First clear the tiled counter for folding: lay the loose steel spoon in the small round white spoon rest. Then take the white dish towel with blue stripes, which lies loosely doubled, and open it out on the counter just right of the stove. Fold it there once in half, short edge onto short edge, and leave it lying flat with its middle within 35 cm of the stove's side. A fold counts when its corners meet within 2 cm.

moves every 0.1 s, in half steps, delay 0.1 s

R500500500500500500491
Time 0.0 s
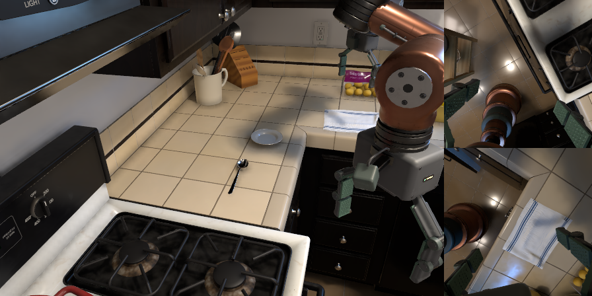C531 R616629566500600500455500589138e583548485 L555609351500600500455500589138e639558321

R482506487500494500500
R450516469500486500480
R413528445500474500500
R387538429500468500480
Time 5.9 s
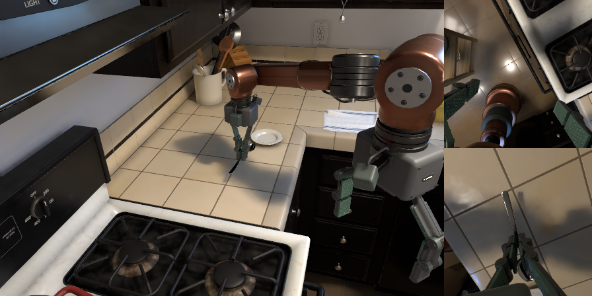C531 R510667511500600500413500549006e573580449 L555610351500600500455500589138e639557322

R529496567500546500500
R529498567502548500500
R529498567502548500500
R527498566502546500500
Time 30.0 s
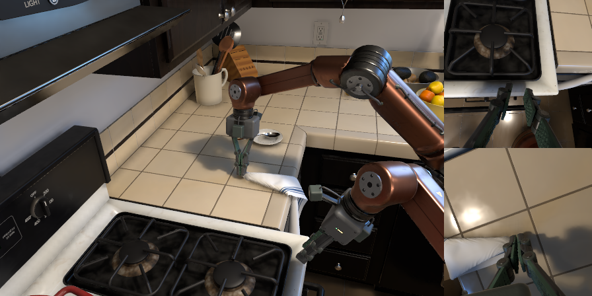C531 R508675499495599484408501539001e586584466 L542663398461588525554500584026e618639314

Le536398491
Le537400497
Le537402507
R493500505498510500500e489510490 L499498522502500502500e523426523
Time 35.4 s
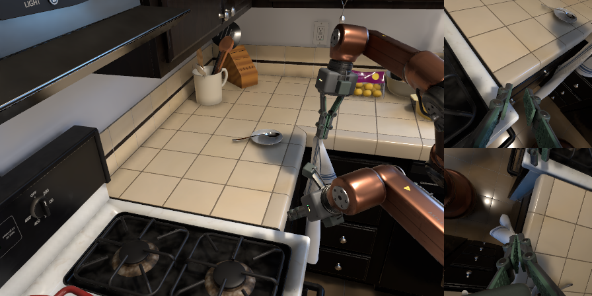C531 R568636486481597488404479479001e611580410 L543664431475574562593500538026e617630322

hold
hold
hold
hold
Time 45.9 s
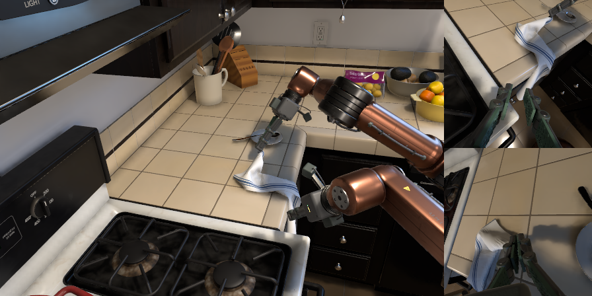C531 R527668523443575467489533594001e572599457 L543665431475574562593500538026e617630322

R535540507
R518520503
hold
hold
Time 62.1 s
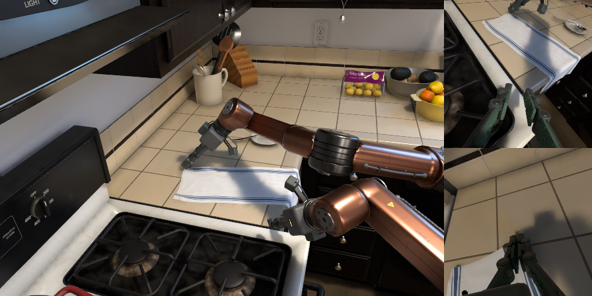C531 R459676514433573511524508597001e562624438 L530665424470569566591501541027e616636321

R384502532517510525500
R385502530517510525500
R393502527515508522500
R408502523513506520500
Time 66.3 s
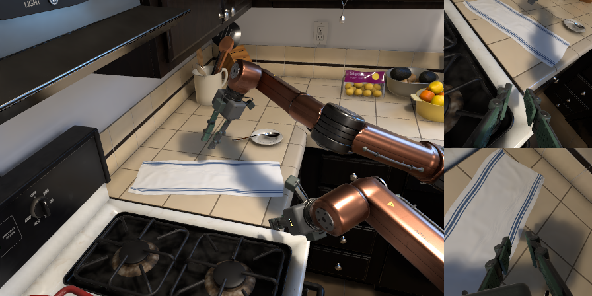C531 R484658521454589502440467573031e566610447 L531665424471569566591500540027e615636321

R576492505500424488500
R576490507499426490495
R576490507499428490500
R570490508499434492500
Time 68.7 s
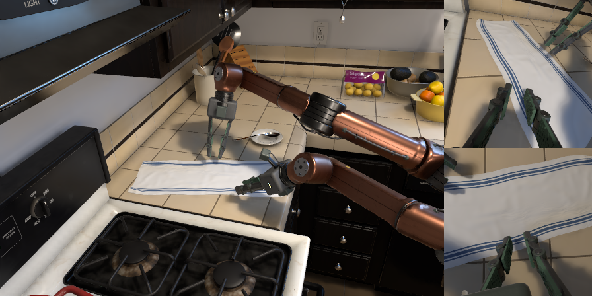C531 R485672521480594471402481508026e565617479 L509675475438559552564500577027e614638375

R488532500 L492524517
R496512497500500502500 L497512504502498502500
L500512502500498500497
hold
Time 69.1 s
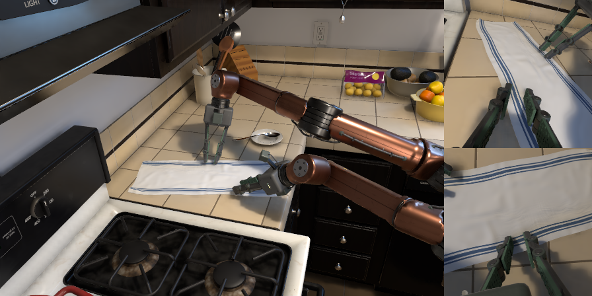C531 R483676521479593471402481509025e564623483 L508678478435557551562500579027e616643384

hold
hold
hold
hold
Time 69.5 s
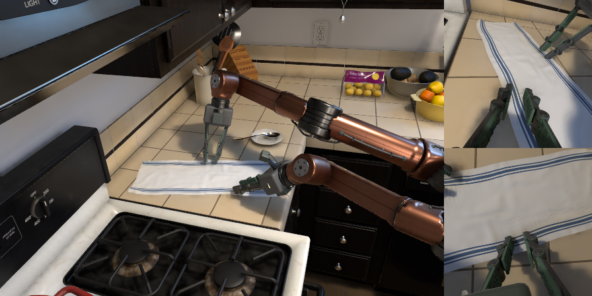C531 R483676521479593471402481509025e564623483 L508678478435556551561500579024e616643384

hold
R500506500 L502510500
R506506499500500498500 L508508497498502498500
R517506494501500496500 L519506495e491484466
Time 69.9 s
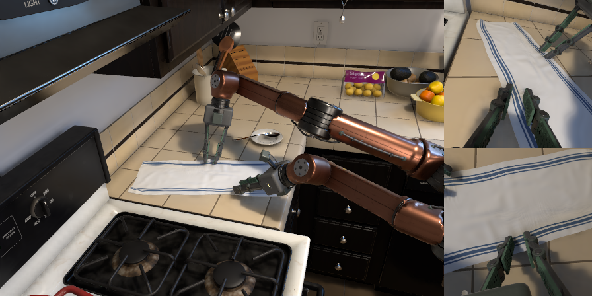C531 R483676521479593471402481509025e564623483 L508678478435556551561500579024e616643383

R532506490499500492500 L534506489498504498500e486476441
R542506486500500488500 L549506485500506498500e482470425
R553502481498500486500 L559506480500508498500e481474417
R560502478498500484500 L566506477500508498500
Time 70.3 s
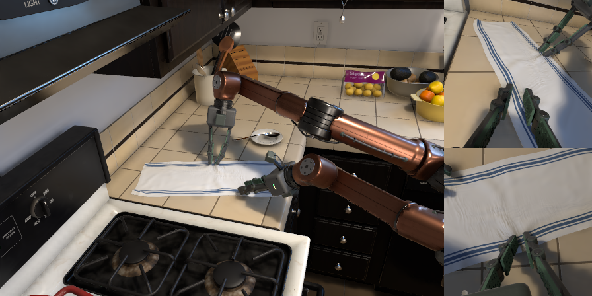C531 R488677520484594470401486509023e564621479 L513678477436556552563500578024e614639376

R564504479499500482500 L568506475498510498500
R566504479499500482500 L570506476498510498500
R566506479498500484500 L570506476498510498500
R566506479500500486500e505474452 L568506477501508496500
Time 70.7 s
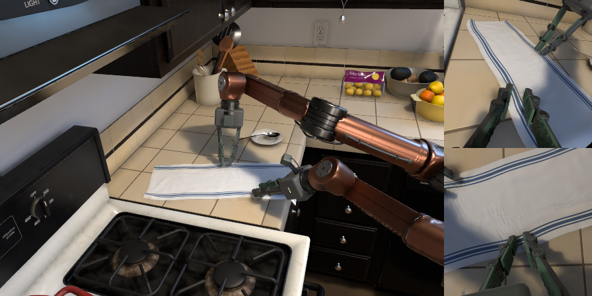C531 R498677516492595469401495509024e563618471 L524678473438556555567501574024e612636362

R566506479 L564506477501508496500
R563508481 L560506478498508498500
R555508484 L553506481498508498500
R546508486 L545506484498506498500
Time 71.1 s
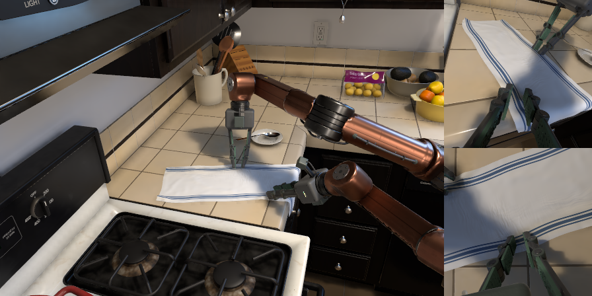C531 R508677513496595469400498509024e565612462 L535678470441556558570500571024e611636351

R534508489 L534506489e501494476
R525508493 L521504491498506498500e503488482
R515508496 L505496491498516498500e506474483
L486484488498526498500
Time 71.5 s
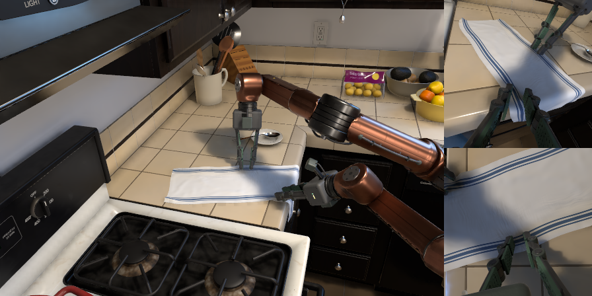C531 R514677511496595470400498509025e566610457 L540678468443557559572500569024e611635346

L449480489496528497500
L416476496496524497500
L398484506496520497500
L397490512496518497500
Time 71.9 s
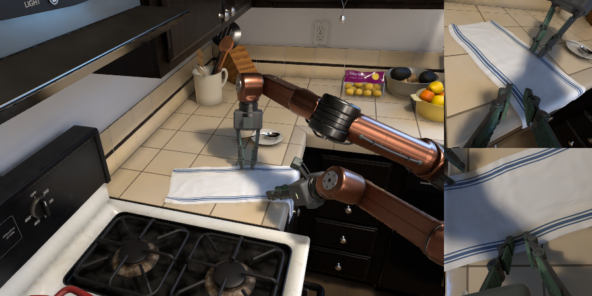C531 R514677511496595470400499509025e566609456 L531675466453559566582500558024e613629348

L411498512496514497500
L432502509496510497500
L449502507496508497500
L455500506
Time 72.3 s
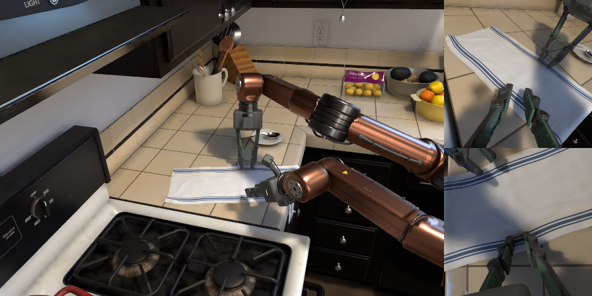C531 R514677511496595470400499509025e566609456 L516674468460560569586500550024e612638363

L469504504498504500500
R502508500 L484508502
hold
hold
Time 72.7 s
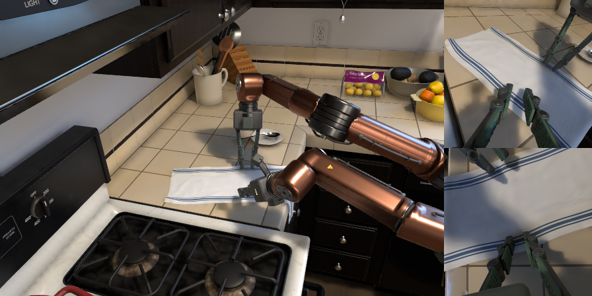C531 R514677511496595470400499509025e566609456 L512674469462561569588500548024e615641379

hold
hold
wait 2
L500502500
hold
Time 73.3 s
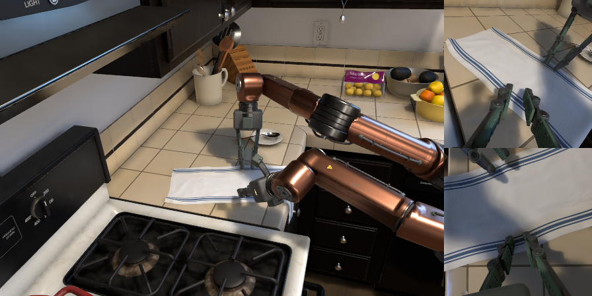C531 R514677511496595470400499509025e566609456 L511674469462561569588500548024e615641380

hold
L498500500
hold
hold
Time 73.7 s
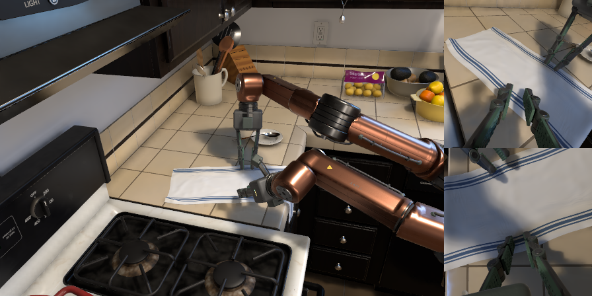C531 R514677511496595470400499509025e566609456 L511674469462561569587500548024e615641380

hold
L496504499500502500500
L496516497e509516536
L498526498e504522527
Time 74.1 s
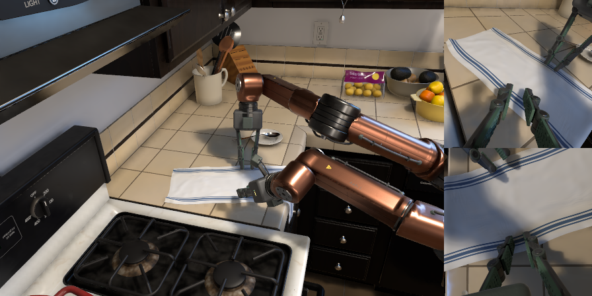C531 R514677511496595470400499509025e566609456 L511674469462561569588500548024e616641382

R502506500 L499528496500502498500e500524502
R500498500 Le499514496
R500490500
R493486503498494498500 L500508500
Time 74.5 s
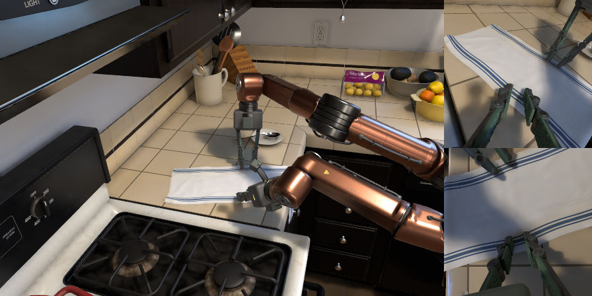C531 R514677511497595470400499509025e566609457 L511678468463561570588500547024e616644385

R489486507498490500500
R486494510500490500500
R485504508
R489514505
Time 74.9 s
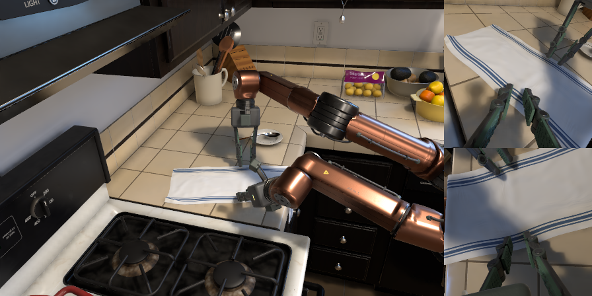C531 R512675512499595469400500504026e566610459 L510678468463561570588500547024e617644385

R494520501
hold
R500510500500500500492 L502508500498500500492
L502508502
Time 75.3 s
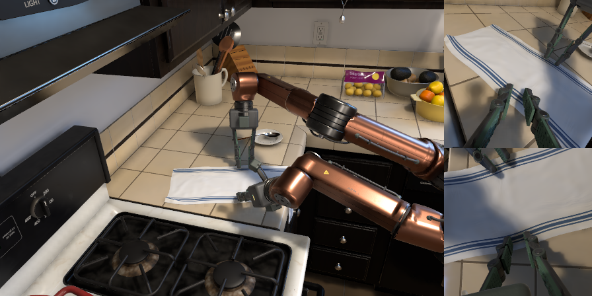C531 R511677512499595469400500504026e565611461 L511677468463561570588500547024e617644385

R498508498500500500490 L502508502498500498490e509498511
R498508498500500500490 L501508504498500498490e508500513
R501508496500500500493 L501506504500500498493e507502511
R501506496500500500494 L503506505500500498495e501508504
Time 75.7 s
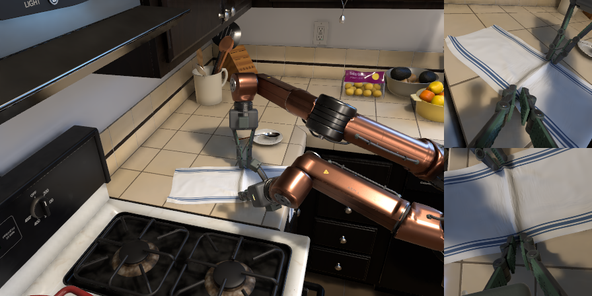C531 R511677512499595469400500504008e565611460 L511678468463561570588500547007e617644386

L502506502e502510500
L504506503498500500495e498510502
hold
L502506500
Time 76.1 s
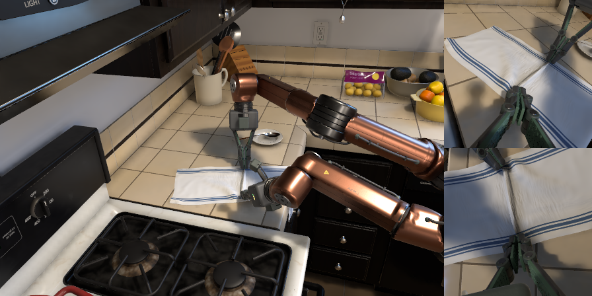C531 R511677512499595469400500504003e565611460 L511678469463561570588500547000e617645386

L502504500
R504494499 L504494501e491502489
R507482497 L506482499
R511470495 L508468497
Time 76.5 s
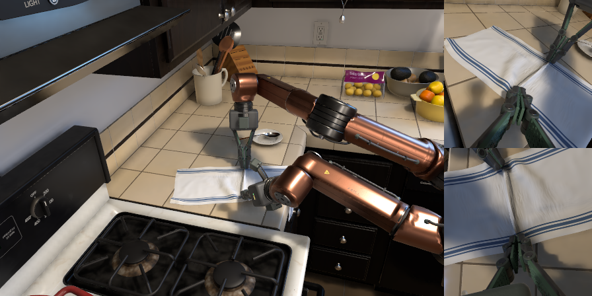C531 R511677512499595469400500504003e565611460 L511678469463561570588500547000e617646386

R513462494e516468502 L513460494
R511470495 L513470496
R506484499
hold
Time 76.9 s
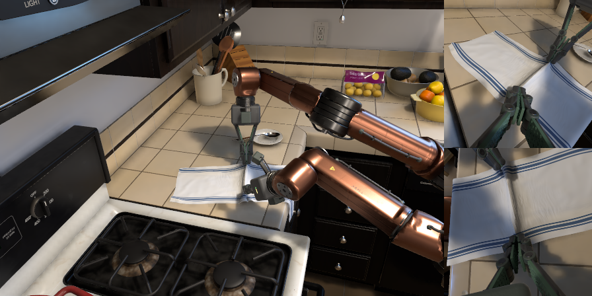C531 R513672511499595469400500504003e567607459 L513672469463562569588500547000e614646379

hold
hold
hold
hold
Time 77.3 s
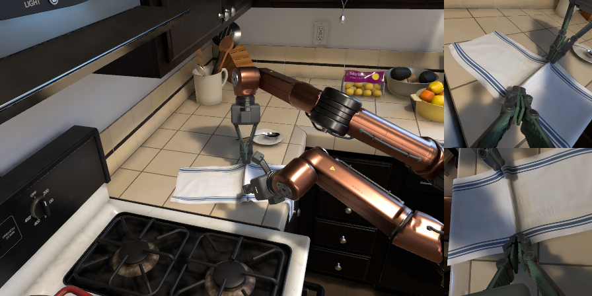C531 R513672511499595469400500504003e568606460 L512672469463562570588500547000e614646379

L500500498
hold
L502498498
hold
L502498498
hold
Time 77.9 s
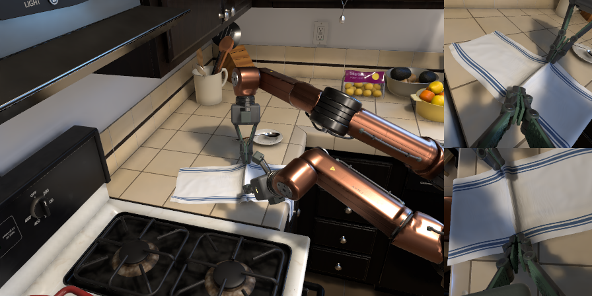C531 R513672511499595469400500504003e568606460 L512672468463562570588500547000e614647378

hold
hold
L498498502502496500516
L497500506504492501530
L495504507
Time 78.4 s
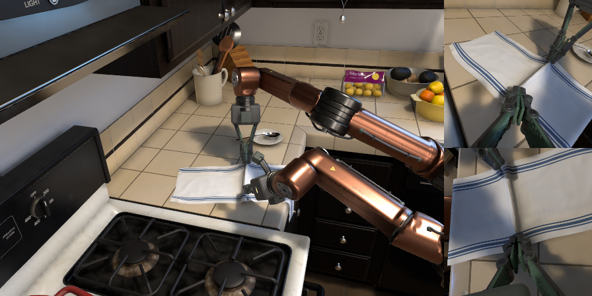C531 R513672511499595469400500504003e568606460 L512672468463561570588500547000e614647378

L497510510
L497518506
L499524504
L500530500
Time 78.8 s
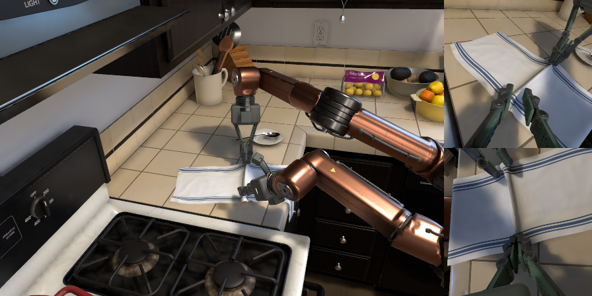C531 R513672511499595469400500504003e568606460 L512674470460560569587499550027e614648378

L500528498
L502518500
hold
hold
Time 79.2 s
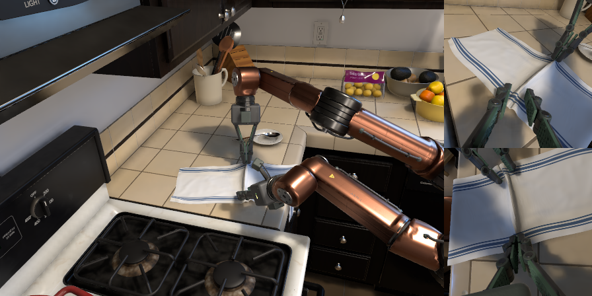C531 R513672511499595469400500504003e568606460 L511678470460560569587500550030e613651377

hold
hold
hold
L502500498
L504494499
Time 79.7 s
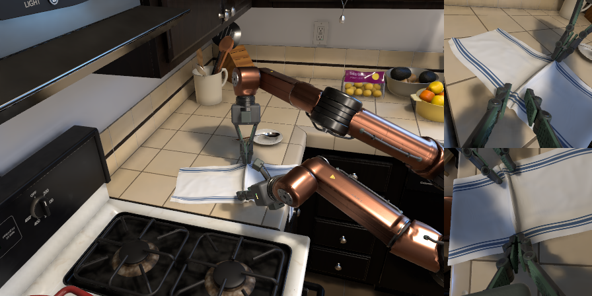C531 R513672511499595469400500504003e568606460 L511678470460559570587500550030e613652377

L506492499
L508494499
L508502499
L506512499
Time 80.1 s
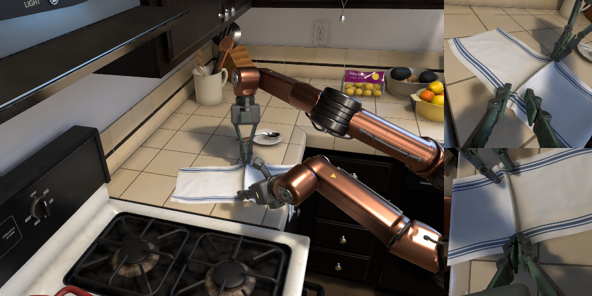C531 R513672511499595469400500504003e568606460 L512677470460560569587500550030e613651376

L502514498
L502510498500500500490
L502510500
L502510502498500500490
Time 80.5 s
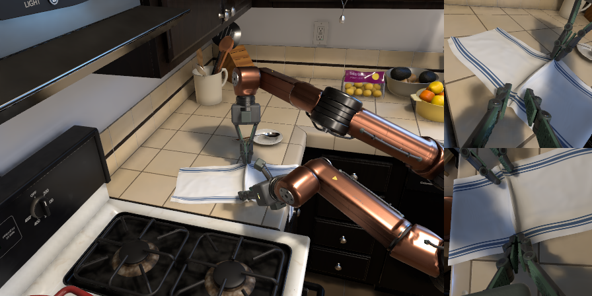C531 R513672511499595469400500504003e568606460 L513678470460560570587500550027e613653375

L499508504498500500490
L499508504498500500490
L499508504498500498492
L501508504
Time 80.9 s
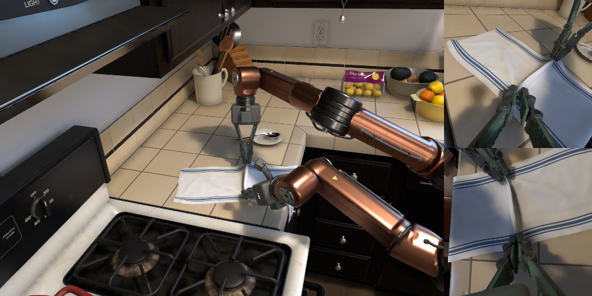C531 R513672511499595469400500504003e568606460 L513678471460559570587500550006e613653375

L501506504498500500495
hold
hold
hold
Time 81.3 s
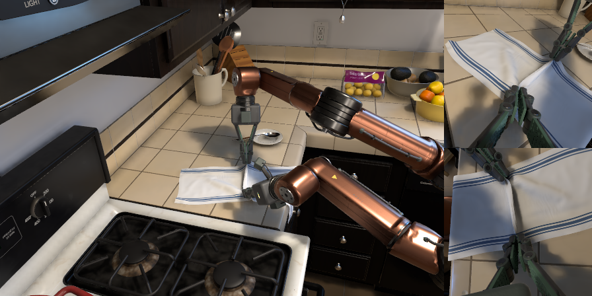C531 R513672511499595469400500504003e568606460 L513678471460560569587500550003e613653376

L502496498
L504486499
L507472497
L508460497
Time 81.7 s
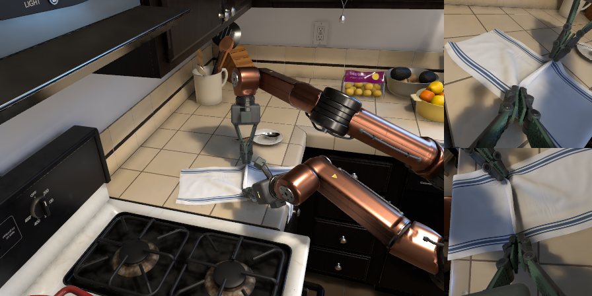C531 R513672511499595469400500504003e568606460 L513677471460560569587500550002e613652376

L508466497
hold
hold
hold
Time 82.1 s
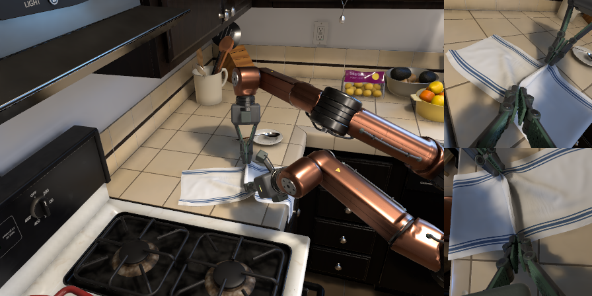C531 R513672511499595469400500504003e568606460 L514672471460560569587500550002e613650375

hold
hold
R518470490499504508500 L510472489498506498500
R535440479498506514500 L521442481496512497500
R555404467497510522500 L533408468494520497500
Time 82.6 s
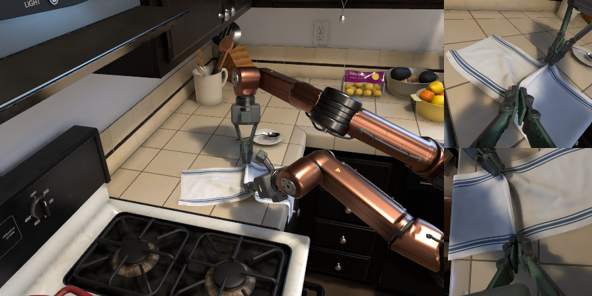C531 R513672511498595469400499504003e568606459 L514672471461560569587500549002e613650375

R568386459496512526500 L542392461492522497500
R570384459496514526500 L544390462490524497500
R570392461494514525500 L543394466490524497500
R570398461495512522500e577430444 L547398468492520497500
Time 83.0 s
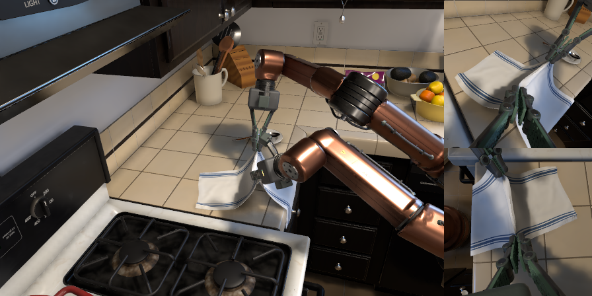C531 R523654505482593468402485511003e578592448 L519656465470564571592500539002e614638374

R572402462494510517500 L551402469496516497500e509436477
R574404460494510515500 L555404465498510498500
R581404457494508513500 L560404458498508498500
R589400454494508513500 L569402457500508498500
